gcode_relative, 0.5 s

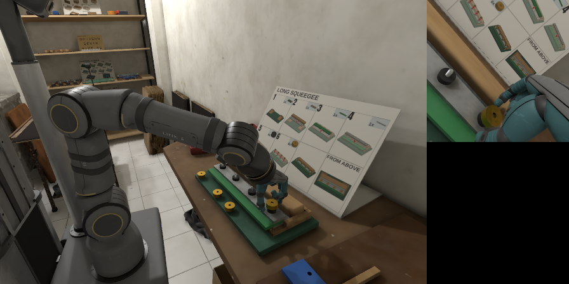R 443 -129 925, 0 -1 -100, 97 23 -1, 27, tips 13 12 104, 13 67 106, 5 37 62. Base. Camera 204 -505 1280, 24 88 -40, 96 -29 -5

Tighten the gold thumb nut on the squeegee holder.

G91 G1 X0.5 Y0.5 Z-0.3 A0.1 B0.0 C1.1 S27.2
M100 (thumb) -0.6 1.5 0.1
M100 (index) 0.2 -1.5 -0.1
